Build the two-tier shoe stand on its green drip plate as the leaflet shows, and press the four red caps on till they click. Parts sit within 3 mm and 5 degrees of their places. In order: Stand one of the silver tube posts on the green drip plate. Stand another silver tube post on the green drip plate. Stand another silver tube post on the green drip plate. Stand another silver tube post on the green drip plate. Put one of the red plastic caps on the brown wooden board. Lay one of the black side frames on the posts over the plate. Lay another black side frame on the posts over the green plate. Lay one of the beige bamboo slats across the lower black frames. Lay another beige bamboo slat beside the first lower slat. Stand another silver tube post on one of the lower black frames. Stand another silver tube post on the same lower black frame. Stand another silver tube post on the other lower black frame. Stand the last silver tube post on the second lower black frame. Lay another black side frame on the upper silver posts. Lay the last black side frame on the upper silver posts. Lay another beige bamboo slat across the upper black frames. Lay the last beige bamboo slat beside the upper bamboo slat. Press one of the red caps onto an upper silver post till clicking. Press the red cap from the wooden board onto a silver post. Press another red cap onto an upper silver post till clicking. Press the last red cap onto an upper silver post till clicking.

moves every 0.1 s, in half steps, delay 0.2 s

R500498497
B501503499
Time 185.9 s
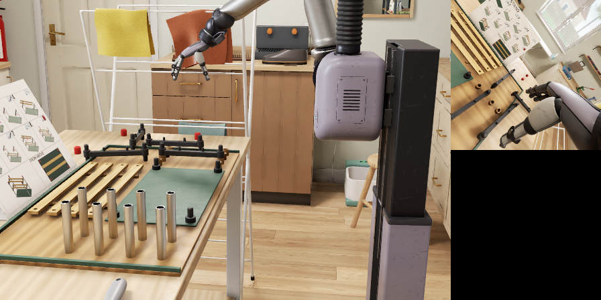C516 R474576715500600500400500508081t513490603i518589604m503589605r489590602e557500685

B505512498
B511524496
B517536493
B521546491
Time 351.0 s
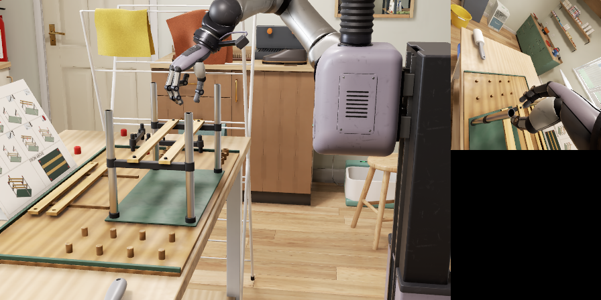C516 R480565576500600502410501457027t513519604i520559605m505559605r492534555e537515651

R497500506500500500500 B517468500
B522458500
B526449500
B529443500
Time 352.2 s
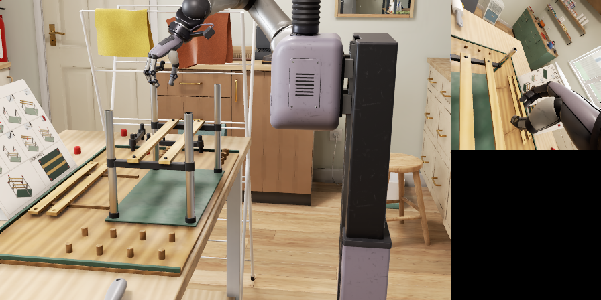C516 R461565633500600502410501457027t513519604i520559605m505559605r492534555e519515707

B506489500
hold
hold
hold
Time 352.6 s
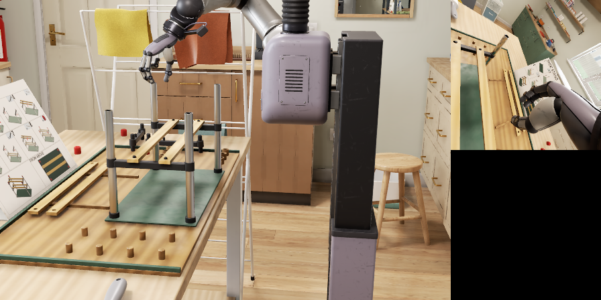C516 R457565644500600502410501457027t513519604i520559605m505559605r492534555e515515718

hold
hold
hold
hold
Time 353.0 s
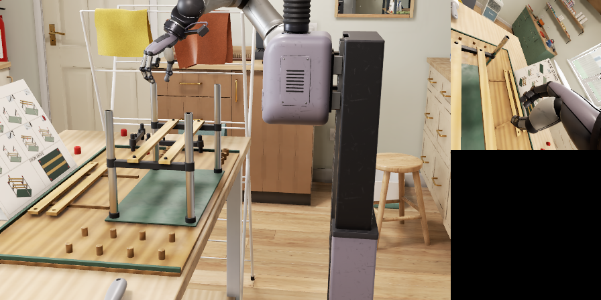C516 R458565643500600502410501457027t513519604i520559605m505559605r492534555e515515718

R493500525500504500500
R483500559500508500500
R471500599500514500500
R466500620500516500500
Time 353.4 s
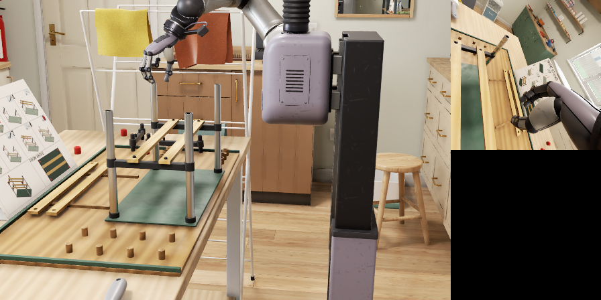C516 R457565644500600502410501457027t513519604i520559605m505559605r492534555e515515718

R463502631500518500500
R463506631500516500500e548560543
R461518630501516501500
R463530629501518501500
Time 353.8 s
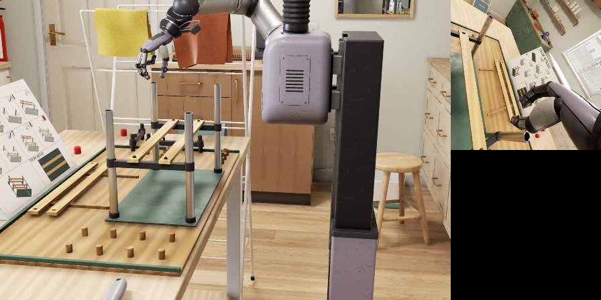C516 R451565665500600501406501466027t513519604i520559605m505559605r492534555e525525728

R463548623501518501500
R466562617500516500500
R466574612500514500500
R469580609500514500500
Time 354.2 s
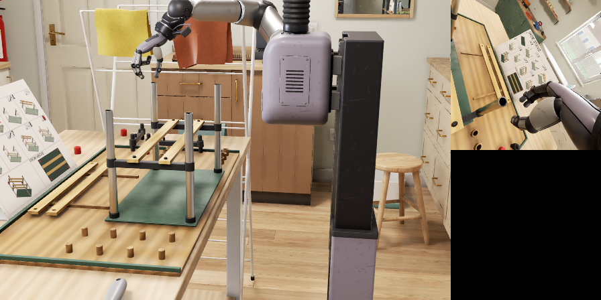C516 R446570684500600501403500475027t513519604i520559605m505559605r492534555e530532732

R468582608501516501500
R470582606501516501500
R470584606501514501500
R470582606500514500500
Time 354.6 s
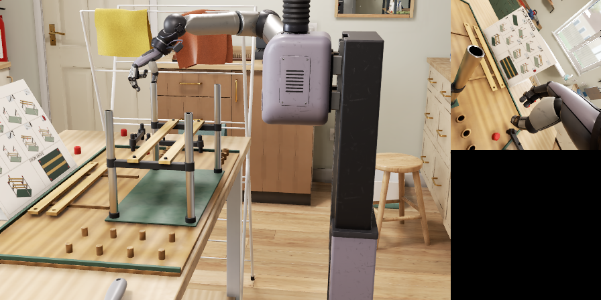C516 R439584706500600501401500484027t513519604i520559605m505559605r492534555e533540734

R470584606500514500500
R470582606501514501500
R470582606501514501500e463524495
R470582606501514501500
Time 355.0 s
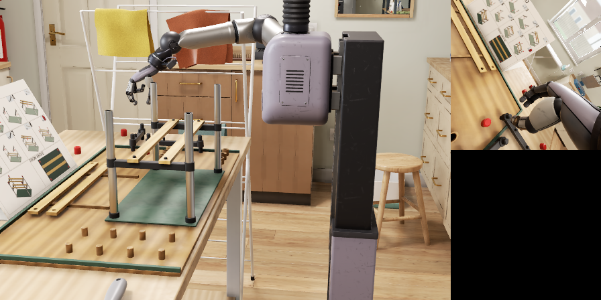C516 R435597722501600500400501491027t513519604i520559605m505559605r492534555e531542734

R471582605500514500500
R471580596501514501500
R480570573501510501500
R487558545
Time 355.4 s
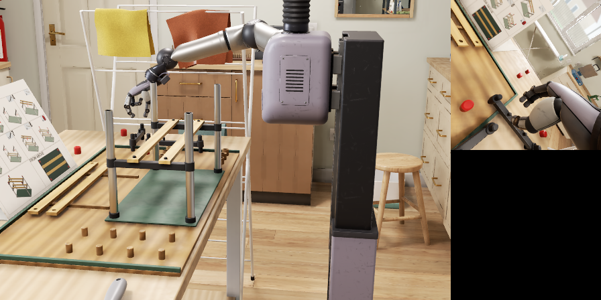C516 R430611740501600500400501499027t513519604i520559605m505559605r492534555e523546733

R495536518501504501500
R498518504
hold
hold
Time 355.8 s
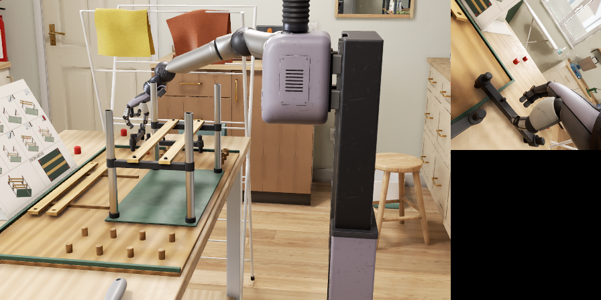C516 R427623750500600500400500504027t513519604i520559605m505559605r492534555e516551731

hold
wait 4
R503496497
hold
hold
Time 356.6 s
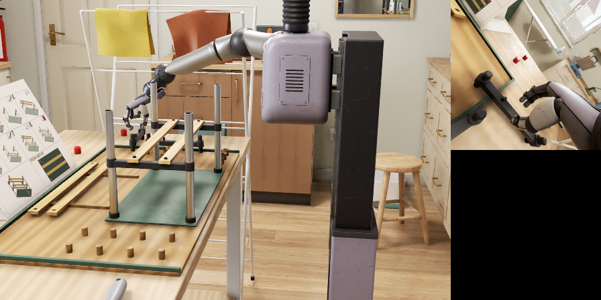C516 R427623750500600501400500504027t513519604i520559605m505559605r492534555e516551731

hold
R501512499
R500528500499500501500
R500540500
R500540500
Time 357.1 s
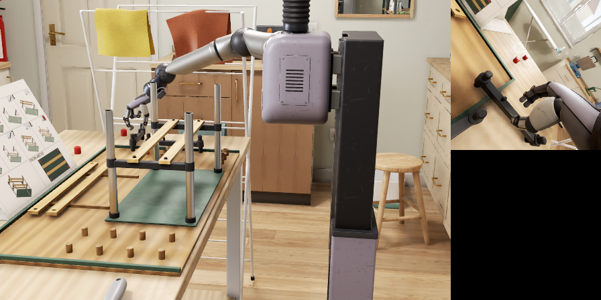C516 R427623750500600501400500504027t513519604i520559605m505559605r492534555e516551731

R501528499
R501514499500498500500
R500502497
hold
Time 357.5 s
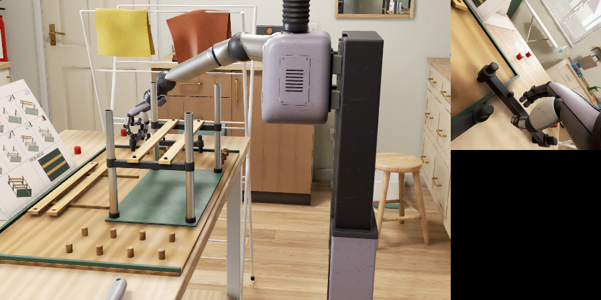C516 R427630751500600500400500504027t513519604i520559605m505559605r492534555e514555730

hold
Rt500504500i500497500m500496500
Rt500505500i500496500m500495500
Rt500505500i500496500m500495500
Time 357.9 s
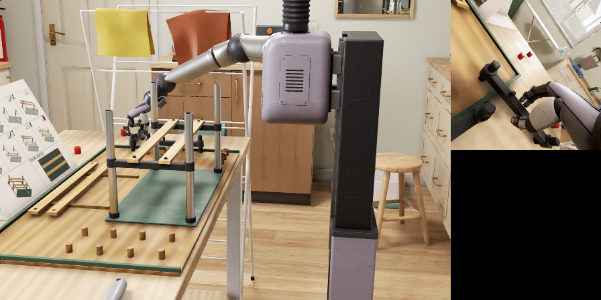C516 R427630751500600500400500504027t513520604i520559605m505559605r492534555e514555730

Rt500504500i500496500m500495500
Rt500504500i500496500m500495500
Rt500504500i500496500m500495500
R503494497t500499500i500496500m500500499
